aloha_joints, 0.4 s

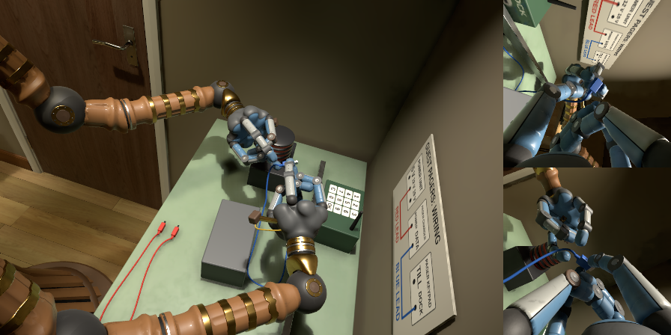R joints 62 27 -60 69 128 -73 -35, 745 -239 256, 43 88 21, 78 -48 40, 0, tips 0 34 114, 15 0 180, 0 -7 140, -17 0 181. L joints -38 32 44 65 67 -90 149, 727 -188 246, 2 -100 -3, 86 0 51, 0, tips 0 -35 115, 22 0 179, 0 7 139, -22 0 179. Torso joints 510. Base. Camera 317 -643 832, 42 55 -72, 86 -49 13
[-0.665, 0.556, 0.772, 1.136, 1.163, -1.568, 2.593, 0.00, 0.000, -0.035, 0.115, 0.022, 0.000, 0.179, 0.000, 0.007, 0.139, -0.022, 0.000, 0.179, 1.073, 0.474, -1.048, 1.212, 2.239, -1.268, -0.607, 0.00, 0.000, 0.034, 0.114, 0.015, 0.000, 0.180, 0.000, -0.007, 0.140, -0.017, 0.000, 0.181, 0.510, 0.000, 0.000, 0.000]

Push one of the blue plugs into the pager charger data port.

[-0.680, 0.567, 0.761, 1.132, 1.144, -1.533, 2.589, 0.00, 0.000, -0.034, 0.121, 0.022, 0.000, 0.179, 0.000, 0.013, 0.130, -0.022, 0.000, 0.179, 1.073, 0.473, -1.048, 1.212, 2.239, -1.268, -0.607, 0.00, 0.000, 0.033, 0.119, 0.004, 0.000, 0.175, 0.000, -0.013, 0.130, -0.005, 0.000, 0.175, 0.510, 0.000, 0.000, 0.000]
